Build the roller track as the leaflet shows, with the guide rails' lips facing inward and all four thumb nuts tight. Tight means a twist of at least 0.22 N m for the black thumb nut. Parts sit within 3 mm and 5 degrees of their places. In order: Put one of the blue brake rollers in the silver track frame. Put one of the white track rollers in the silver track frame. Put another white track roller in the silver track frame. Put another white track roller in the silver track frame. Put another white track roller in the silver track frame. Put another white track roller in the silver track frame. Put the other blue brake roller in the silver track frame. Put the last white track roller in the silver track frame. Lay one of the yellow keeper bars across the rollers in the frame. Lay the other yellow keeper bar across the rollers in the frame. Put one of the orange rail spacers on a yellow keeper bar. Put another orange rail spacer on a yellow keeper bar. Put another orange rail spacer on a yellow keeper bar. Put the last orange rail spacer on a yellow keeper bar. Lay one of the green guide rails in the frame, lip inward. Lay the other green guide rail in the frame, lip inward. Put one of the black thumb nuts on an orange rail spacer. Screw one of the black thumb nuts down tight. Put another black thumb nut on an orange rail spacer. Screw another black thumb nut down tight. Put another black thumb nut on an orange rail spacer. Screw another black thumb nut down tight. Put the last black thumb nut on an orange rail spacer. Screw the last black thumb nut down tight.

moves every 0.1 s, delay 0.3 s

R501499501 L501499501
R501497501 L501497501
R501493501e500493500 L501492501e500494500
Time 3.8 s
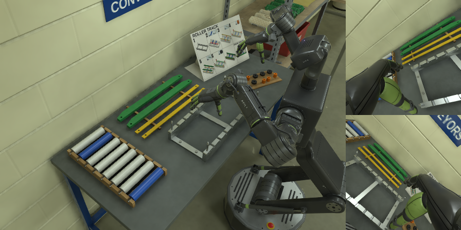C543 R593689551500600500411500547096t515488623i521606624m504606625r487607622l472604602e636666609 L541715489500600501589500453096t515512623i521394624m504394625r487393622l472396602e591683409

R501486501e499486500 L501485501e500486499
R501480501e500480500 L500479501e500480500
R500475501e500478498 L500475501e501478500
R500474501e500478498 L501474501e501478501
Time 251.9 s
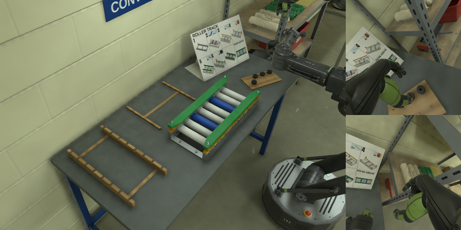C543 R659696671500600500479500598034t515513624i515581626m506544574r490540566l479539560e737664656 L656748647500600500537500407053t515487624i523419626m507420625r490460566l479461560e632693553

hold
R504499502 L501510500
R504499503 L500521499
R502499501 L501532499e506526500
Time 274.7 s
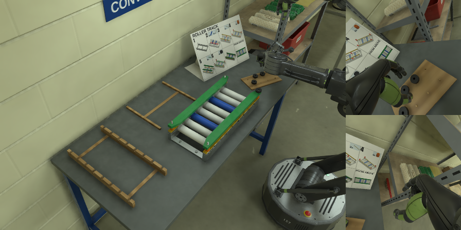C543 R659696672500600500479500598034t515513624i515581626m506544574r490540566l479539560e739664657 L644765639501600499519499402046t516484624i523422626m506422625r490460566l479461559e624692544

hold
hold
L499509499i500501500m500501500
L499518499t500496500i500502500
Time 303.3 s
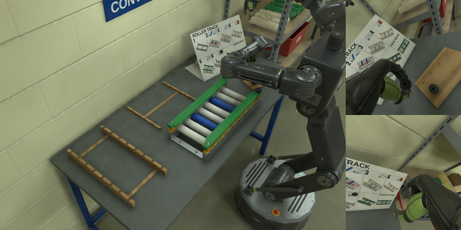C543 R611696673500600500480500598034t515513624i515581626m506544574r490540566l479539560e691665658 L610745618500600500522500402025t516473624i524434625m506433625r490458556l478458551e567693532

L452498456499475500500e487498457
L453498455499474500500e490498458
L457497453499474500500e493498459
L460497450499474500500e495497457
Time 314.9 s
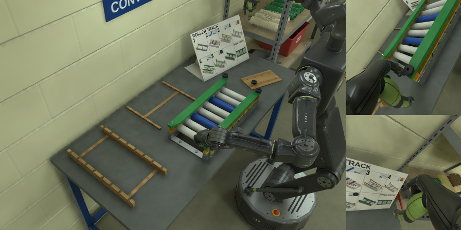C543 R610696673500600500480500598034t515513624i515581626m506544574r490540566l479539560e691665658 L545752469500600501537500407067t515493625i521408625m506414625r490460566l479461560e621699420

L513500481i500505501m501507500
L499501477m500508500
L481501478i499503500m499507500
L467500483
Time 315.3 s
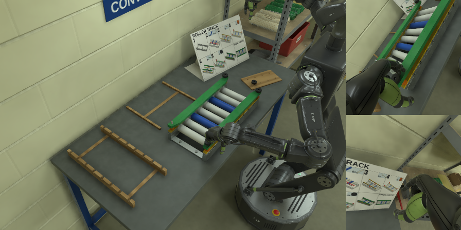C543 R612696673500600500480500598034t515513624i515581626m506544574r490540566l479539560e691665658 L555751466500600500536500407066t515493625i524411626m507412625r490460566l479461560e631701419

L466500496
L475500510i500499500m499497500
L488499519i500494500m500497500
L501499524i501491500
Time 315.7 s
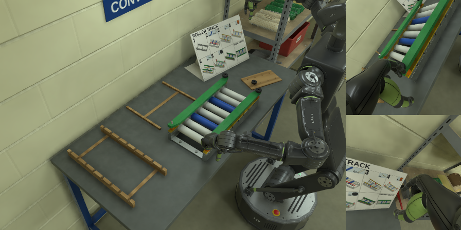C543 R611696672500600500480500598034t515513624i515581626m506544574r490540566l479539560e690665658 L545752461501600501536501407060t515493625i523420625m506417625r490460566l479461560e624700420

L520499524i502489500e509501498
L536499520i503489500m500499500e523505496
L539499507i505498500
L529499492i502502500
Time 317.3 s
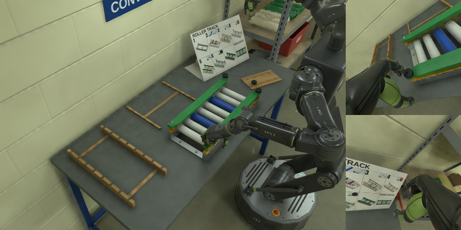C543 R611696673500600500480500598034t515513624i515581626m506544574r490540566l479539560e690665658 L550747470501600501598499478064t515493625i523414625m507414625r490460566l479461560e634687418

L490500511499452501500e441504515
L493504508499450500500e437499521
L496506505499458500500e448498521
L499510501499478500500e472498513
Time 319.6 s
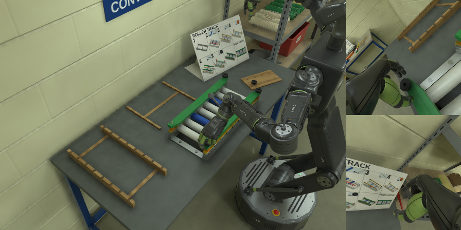C543 R611696673500600500480500598034t515513624i515581626m506544574r490540566l479539560e691665658 L544752475499600500575500566055t515489625i523420625m507419625r490460566l479461560e602690426

Lt500496500i500504500m500505500
Lt500496500i500504500m500505500
Lt500496500i500504500m500505500
Lt500496500i500504500m500505500
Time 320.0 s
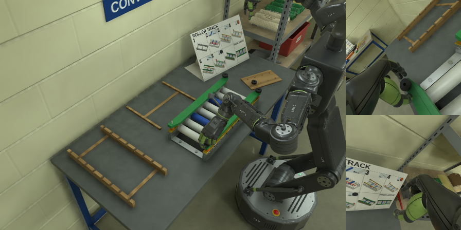C543 R611696673500600500480500598034t515513624i515581626m506544574r490540566l479539560e691665658 L544752475499600500575500566043t515484624i523426625m506426625r490460566l479461560e602690426

Lt500495500i500504500m500505500
Lt500495500i500504500m500505500
Lt500495500i500504500m500505500
L501499500500502500500t499500500i500504500m500500499
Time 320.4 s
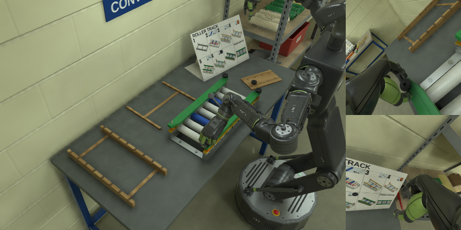C543 R611696673500600500480500598034t515513624i515581626m506544574r490540566l479539560e691665658 L544752475499600500575500566033t515479624i523431625m506432625r490460566l479461560e602690426

L502499501500514500500t500498500i501500500m500502499
L503499501500528500500t501488498i500503499m500506498r500500499l500500499
L503499500500539500500t502477494i499508497m499511496r500500497l501500497
L502499500500545500500t502470490i498514496m499516494e541499485
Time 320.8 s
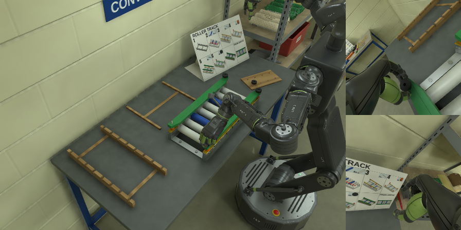C543 R611696673500600500480500598034t515513624i515581626m506544574r490540566l479539560e691665658 L544752475500600500577500563028t515478625i524435625m506434625r490460566l479461560e604690425

L502499500500546500500t501472490r500500497l501499497
L502499500501545500500i498514496m500516494r500500497l501499497e528492492
L502499499501541500500
L502499499501534501500r500500497l500500498e504473500
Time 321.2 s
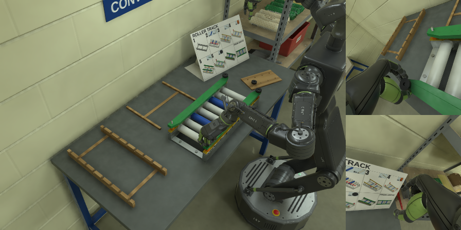C543 R611696673500600500480500598034t515513624i515581626m506544574r490540566l479539560e690665658 L545752476501600500600499501024t517474624i524435625m506434625r490460563l479461556e620689420

L502499500500530500500e494467503
L502499500500529500500r500499497l500500498
L501499499500529500500
L501499499500529500500
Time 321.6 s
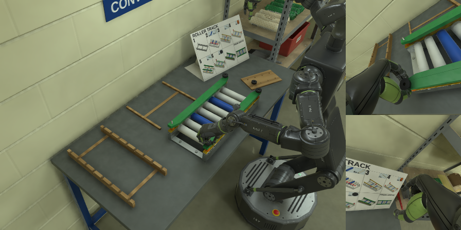C543 R611696673500600500480500598034t515513624i515581626m506544574r490540566l479539560e690665658 L545752475500600500586500450024t517474624i524435625m507434626r490460559l479460554e622679420

L501499499500531500500r499499499l500499499
L501499499500538500500
L501499500500543500500
L501498500500542500500t499473490r500499499l500499499
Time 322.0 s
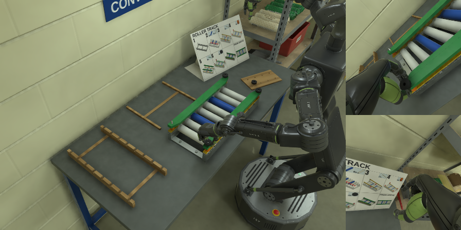C543 R611696673500600500480500598034t515513624i515581626m506544574r490540566l479539560e690665658 L545752475500600500562500421024t517474624i524435625m507434626r490459557l479460552e619681420

L501498500500537499500
L501498500500522499500
L501498500500508500500
hold
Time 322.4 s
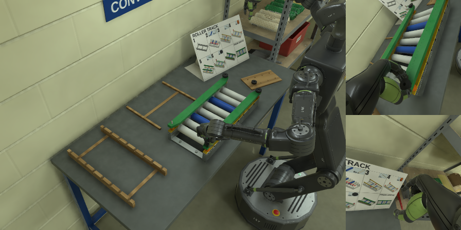C543 R611696673500600500480500598034t515513624i515581626m506544574r490540566l479539560e690665658 L545752475500600500501500400024t517474624i524435625m507435626r490458556l478459551e608686423

hold
L501499500499517500500
L501499500499534500500
L501499500499544500500
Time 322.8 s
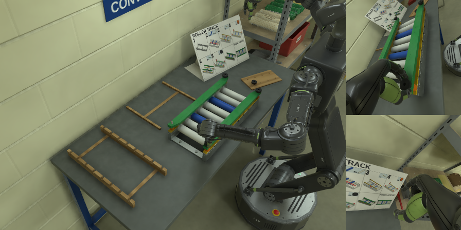C543 R611696673500600500480500598034t515513624i515581626m506544574r490540566l479539560e691665658 L545752475500600501494501400024t517474624i524436625m507435626r490458556l478458551e607686424

L501498500499549500500
L501498500499552500500t497473490r500499500
L501499500500554500500
L501498500499553500500t493473491
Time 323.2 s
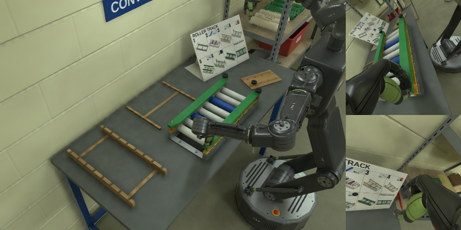C543 R611696673500600500480500598034t515513624i515581626m506544574r490540566l479539560e690665658 L545752475500600500447500415024t519474624i524435625m507435626r490458556l478458551e594687431

L501498499499552500500
L502499498499548500500t490473490i498516494m500513494
L502499497498540500500t491474491i498518494m500511495
L501499496498525500500e493498507
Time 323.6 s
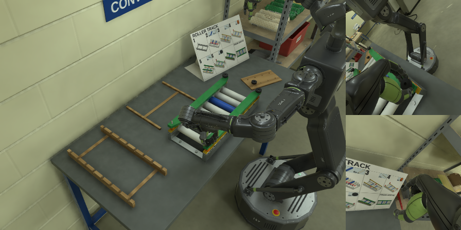C543 R611696673500600500480500598034t515513624i515581626m506544574r490540566l479539560e691665658 L544752476500600501401500485023t521473624i524432626m506438625r490457556l478458551e582688441

Le497498503
Lt489474491i498520494m500509496
hold
Lt495481494i499515496m500507497
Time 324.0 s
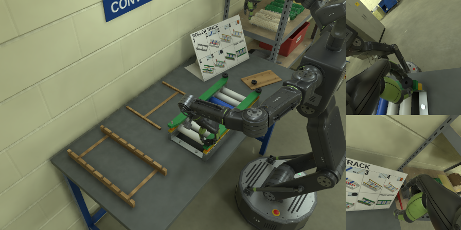C543 R611696673500600500480500598034t515513624i515581626m506544574r490540566l479539560e691665658 L545752477500600500402500522023t521473624i523432626m506439625r490457556l478458551e579688444

Lt496493499i500505499m501502499
Lt500501500i500499500m500499500
Lt499503500i500497500m500497500
Lt499505500i500496500m500495500
Lt496512500i500490500m501483500r500502503l500501504
Lt495508500i501492499m502482499r500503504l500501503
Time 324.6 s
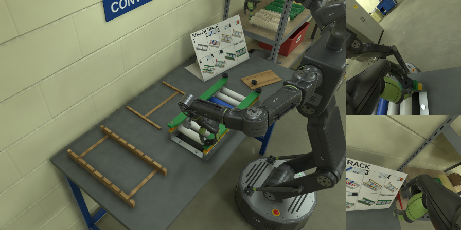C543 R611696673500600500480500598034t515513624i515581626m506544574r490540566l479539560e691665658 L545752477500600500403500523026t522475624i523429626m505438625r490457556l478458551e579688444

Li501497499m502487499r500502506l501502505
Lt497500500m501498500l500500503
Li500502500m500503501l500500503
L502496501r500500502l500500502
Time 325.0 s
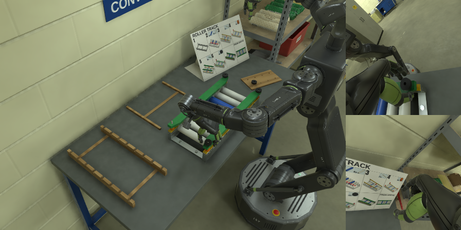C543 R611696673500600500480500598034t515513624i515581626m506544574r490540566l479539560e691665658 L544752475500600500403500523049t517484624i523421625m506421625r490459559l478460554e579688443

L502486500r500500502
L502476500r500500502l500500501
Re499500499 L509475513500494500500r500500502l501500501e501493499
L518480530500486500500
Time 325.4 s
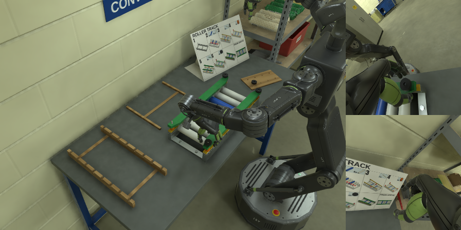C543 R611696673500600500480500598034t515513624i515581626m506544574r490540566l479539560e691665658 L544750475500600499403500523047t516484624i524423625m506422625r490460564l478460558e580687443

L527487545500478500500
L532495552500473500500l500501501
L533501553500472500500
L534502553501472499500
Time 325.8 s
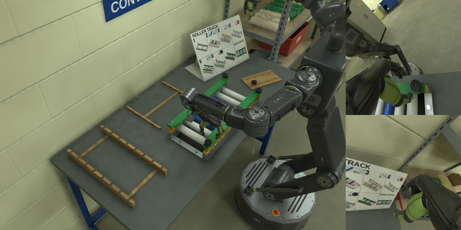C543 R611696673500600500480500598034t515513624i515581626m506544574r490540566l479539560e691665658 L551742487500600499400500505047t515484625i524423625m506422625r490460566l479460559e580686443

L534503553501472499500
L532503554501472500500
L533504555501472500500
L533504554501473500500e493498509
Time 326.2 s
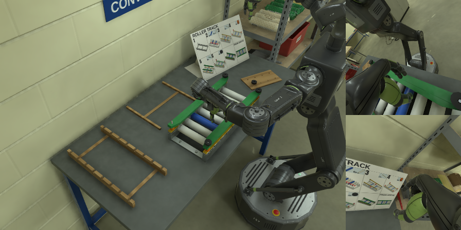C543 R611696673500600500480500598034t515513624i515581626m506544574r490540566l479539560e691665658 L562742507500600499405500470047t515484625i524423625m506422625r490460566l479461559e579686443

L534504554502472500500e491497513
L533503553502472500500e488496518
L532503550501474500500e484496524
L530503547501475501500e482495529
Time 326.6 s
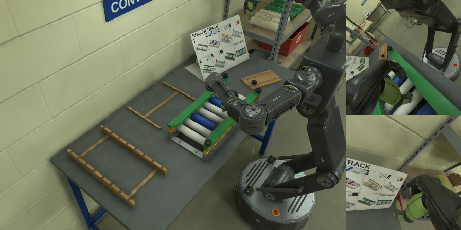C543 R611696673500600500480500598034t515513624i515581626m506544574r490540566l479539560e691664658 L575744530500600498424499435047t515484625i524423625m506422625r490460566l479461559e576685448

L529502545501476501500
L528501543502478500500
L526501542502479500500e481504546
Re499499500 L527503544501479500500e482520553
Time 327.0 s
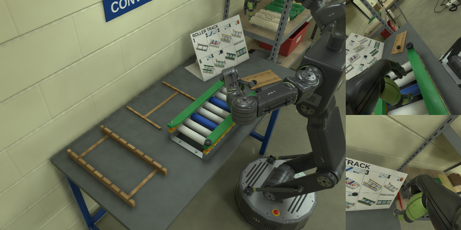C543 R611696673500600500480500598034t515513624i515581626m506544574r490540566l479539560e691665658 L589746554500600498459498409047t515484625i524423625m506422625r490460566l479461559e568683460

Re499498500 L529503546501477500500e486532562
L531502550502475500500e491532572
L532502552502473500500e500526583
L533503554502472501500e510521590
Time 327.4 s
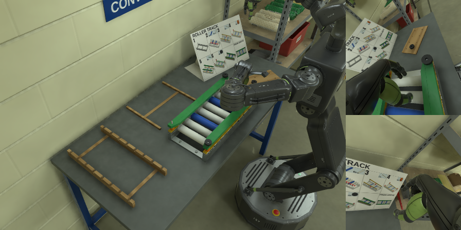C543 R611696673500600500480500598034t515513624i515581626m506544574r490540566l479539560e691664658 L600748572501600498489498401047t515484625i524423625m506422625r490460566l479461559e560689483

L535503555501472501500e522520592
L535505554501471500500e533518587
L533510552501470500500e542518578
L530519547501473501500e546521565
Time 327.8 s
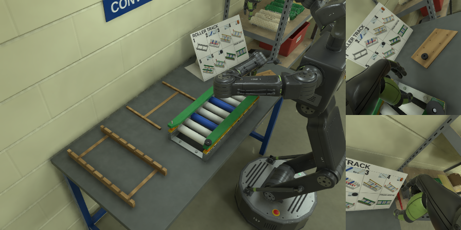C543 R611696673500600500480500598034t515513624i515581626m506544574r490540566l479539560e691664658 L611749592501600499524499403047t515484625i524423625m506422625r490460566l479461559e563698520

L526528539501480501500e544527546
L518533526501487500500e535536524
L509532512e523541504
L503524503e513533495
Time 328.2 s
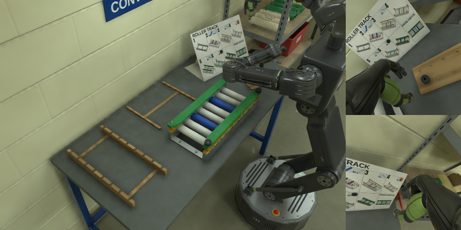C543 R611696674500600500480500598034t515513624i515581626m506544574r490540566l479539560e691664658 L625757616500600500562500422047t515484625i524423625m506422625r490460566l479461559e581706548

L500511499
hold
hold
hold
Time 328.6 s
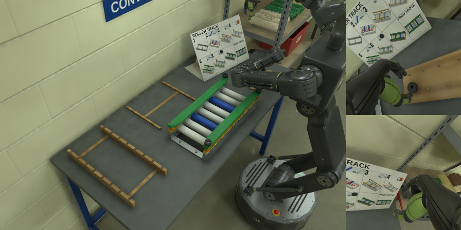C543 R611696673500600500480500598034t515513624i515581626m506544574r490540566l479539560e691664658 L627767620500600500566500425047t515484625i524423625m506422625r490460566l479461559e587719548

hold
hold
L500499497
hold
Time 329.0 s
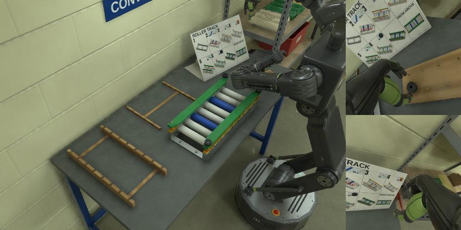C543 R611696673500600500480500598034t515513624i515581626m506544574r490540566l479539560e691664658 L627767620500600500566500425047t515484625i524423625m506422625r490460566l479461559e587719548

hold
hold
L500509498t500499500m500501500e504512496
L500519498e507521493
L500522498e507520493
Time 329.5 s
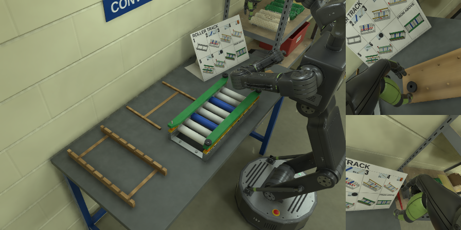C543 R611696673500600500480500598034t515513624i515581626m506544574r490540566l479539560e691664658 L627767620500600500566500425047t515484625i524423625m506422625r490460566l479461559e587719548

L500518498e507516494
L500510498e505510496
hold
L500499499
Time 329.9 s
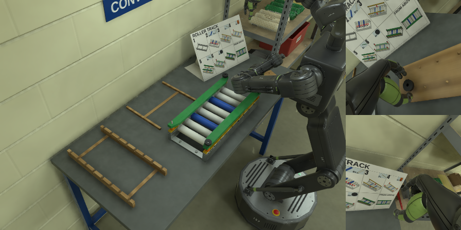C543 R611696673500600500480500598034t515513624i515581626m506544574r490540566l479539560e691664658 L627775619500600500566500425045t516483625i524423625m506423625r490460566l479461559e589727545

hold
Lt499495500i500505500m500505500
hold
Lt500495500i500505500m500505500
Lt500495500i500505500m500505500
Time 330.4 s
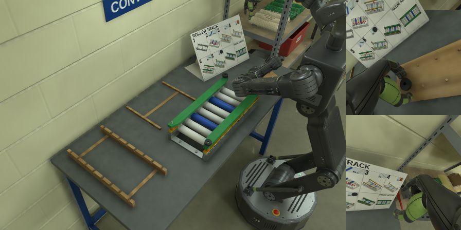C543 R611696673500600500480500598034t515513624i515581626m506544574r490540566l479539560e691664658 L627777619500600500566500425040t515481625i524425625m506426625r490460566l479461559e590728544

Lt500496500i500505500m500505500
Lt500495500i500505500m500505500
Lt500498500i500505500m500506500
Lt500497499i500501500m500502499
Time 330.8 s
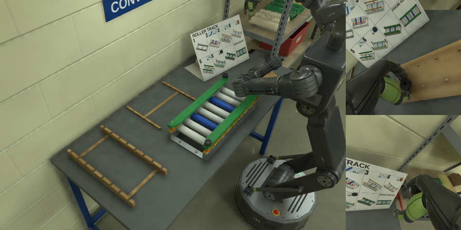C543 R611696673500600500480500598034t515513624i515581626m506544574r490540566l479539560e691664658 L627777619500600500566500425030t515476625i524431625m506431626r490460566l479461559e590728544

Lt501490498i499503499m500504498r500500498l500499499
Lt501482495i499505498m500506497r500500497l501500497
Lt501481495i499507498m500508497r500500497l501499497
Li499509498m499509497r500500497
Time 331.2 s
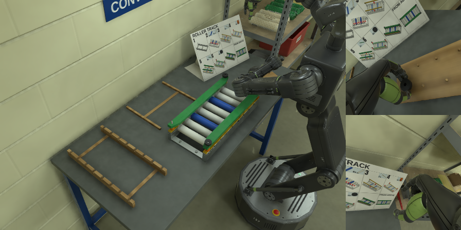C543 R611696673500600500480500598034t515513624i515581626m506544574r490540566l479539560e691664658 L627777619500600500566500425028t515476625i524433625m506433625r490460565l478461559e590728544

Lr500500497l501500498
Lr500500497l500500498
L500497499r500500497l500500498
L500485499
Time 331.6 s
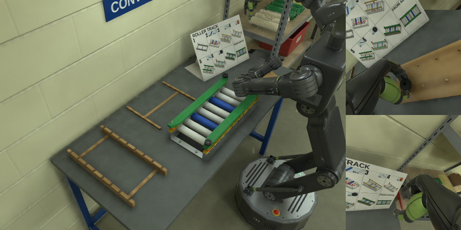C543 R611696673500600500480500598034t515513624i515581626m506544574r490540566l479539560e691664658 L627777619500600500566500425026t515474624i524433625m506433625r490460562l479460556e590728544

L501471499r500499497l500499498
L500456498
L495447494500498500500e487468510
L481452482500492500500r499499499l500499498e479466501
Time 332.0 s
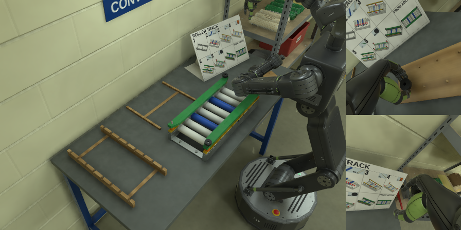C543 R611696673500600500480500598034t515513624i515581626m506544574r490540566l479539560e691664658 L627769619501600500566500425026t515474624i524433625m506433625r490459558l479460553e589726545

L467463470500485500500e474471489
L457476461499479500500e468467480
L453485457499476500500r500498499e466460475
L451492456500476500500e468456470
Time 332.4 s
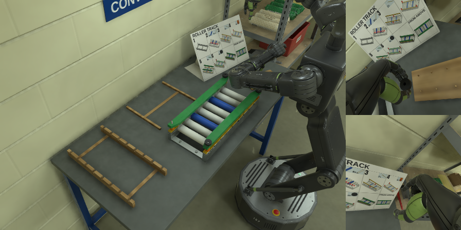C543 R611696674500600500480500598034t515513624i515581626m506544574r490540566l479539560e691664658 L620752613500600501574500433026t515474624i524433625m506434625r490458557l478458551e581714545

L451495457500476500500e472455467
L451496457499476500500e477453466
Re498503500 L451496456499476500500e481456463
L451495456499476500500e486462461
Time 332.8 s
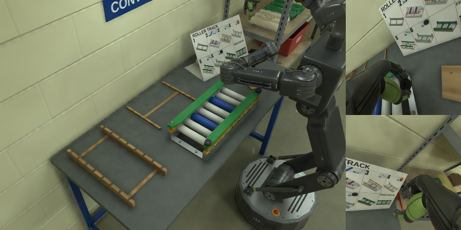C543 R611696673500600500480500598034t515513624i515581626m506544574r490540566l479539560e691664658 L599747595500600501593501462026t515474624i524433625m506434625r490457556l478458551e567696532

L450494457499476500500e487473456
L452495458499477500500e489489454
L452496457500477500500e493497455
L453495458500477500500e496500457
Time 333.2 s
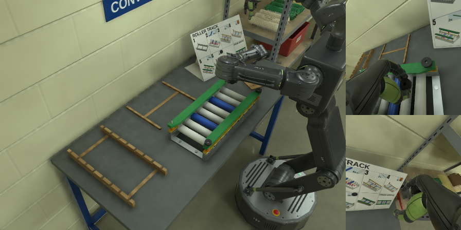C543 R611696673500600500480500598034t515513624i515581626m506544574r490540566l479539560e691665658 L576745574500600501600500501026t515474624i524433625m505434625r490457556l478458551e561680515

L453495458499477500500e498501458
L454496458499477500500e501499462
L454496458500477501500
L453495458500477501500
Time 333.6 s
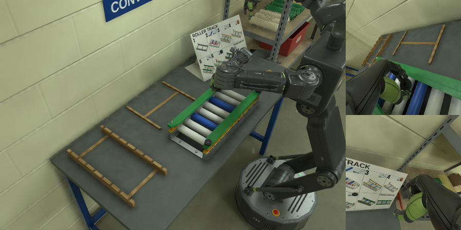C543 R611696673500600500480500598034t515513624i515581626m506544574r490540566l479539560e691665658 L556744555501600501594499535025t515474624i524433625m505434625r490457556l478458551e559679494

L452494459499478501500
L452495459499478500500e504500479
L453495459500477500500e504498483
L454494459500477501500
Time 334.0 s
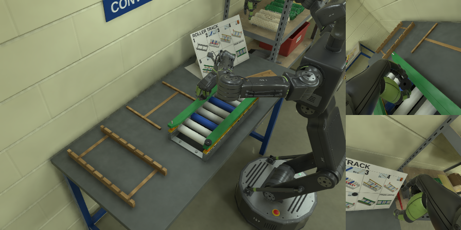C543 R611696673500600500480500598034t515513624i515581626m506544574r490540566l479539560e691665658 L535742537500600500577500564025t515474624i524433625m505434625r490457556l478458551e561680480

L455495459500477501500
L455497459500476501500
L458502462499477501500
L470510472499485501500e497503510
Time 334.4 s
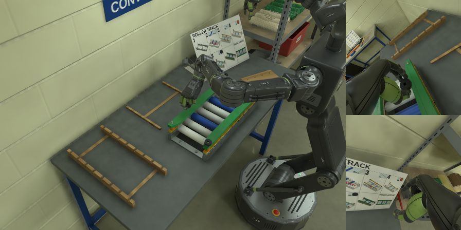C543 R611696673500600500480500598034t515513624i515581626m506544574r490540566l479539560e691665658 L515740519500600501550499587025t515474624i524433625m505434625r490457556l478458551e562680474

L483515484500493501500t500483496m501509497
L494509494
L500502499
hold
